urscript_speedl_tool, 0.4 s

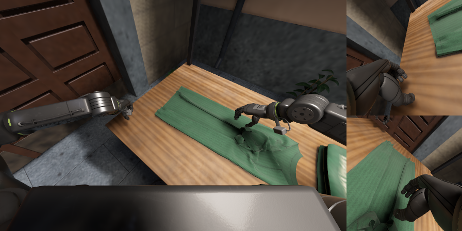R 302 435 261, 0 100 0, -65 0 76, 37, tips 13 15 104, 17 64 105, 3 64 105, -10 65 102, -23 66 92. L -217 471 324, 0 100 -5, -4 -5 -100, 37, tips 12 -15 104, 18 -64 105, 3 -64 105, -10 -65 102, -23 -66 92. Base. Head 0 56. Camera 1362, 0 83 56, 100 0 0

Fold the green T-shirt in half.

speedl(in_tool([-0.004, 0.053, 0.001, 0.00, 0.00, -0.02]), a=5) # right
rq_move(126) # right
set_thumb([0.000, -0.005, 0.000]) # right
set_index([0.000, 0.005, 0.000]) # right
set_middle([0.000, 0.005, 0.000]) # right
set_ring([0.000, 0.005, 0.000]) # right
set_little([0.000, 0.005, 0.000]) # right
speedl(in_tool([0.026, -0.009, 0.000, 0.02, 0.00, -0.11]), a=5) # left
rq_move(127) # left
set_thumb([0.000, 0.004, 0.000]) # left
set_index([0.000, -0.002, 0.000]) # left
set_middle([0.000, -0.005, 0.000]) # left
set_ring([0.000, -0.005, 0.000]) # left
set_little([0.000, -0.005, 0.000]) # left
set_base([0.000, 0.000, 0.000])
set_head([0.00, 0.00])
